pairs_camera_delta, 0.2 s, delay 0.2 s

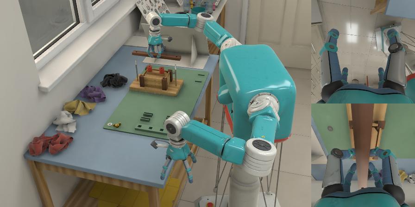R 3 -280 2172, 6 82 57, -90 29 -33, 39, tips 0 -28 122, 25 0 122, 0 24 122, -28 0 122. L 87 243 1413, 6 82 57, -54 -45 71, 126, tips 0 73 123, 73 0 123, 0 -73 123, -73 0 123. Base. Camera 1224, -6 -82 -57

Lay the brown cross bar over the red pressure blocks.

R: position x=-8 y=+17 z=-3 rotation rx=+0.0 ry=-0.1 rz=+0.1 grip=-15 thumb thumb_x=+0 thumb_y=+18 thumb_z=-8 index index_x=-25 index_y=+0 index_z=-12 middle middle_x=+0 middle_y=-26 middle_z=-13 ring ring_x=+26 ring_y=+0 ring_z=-12 | L: position x=+0 y=+0 z=+0 | base forward=+0 left=+0 turn_left=+0.0
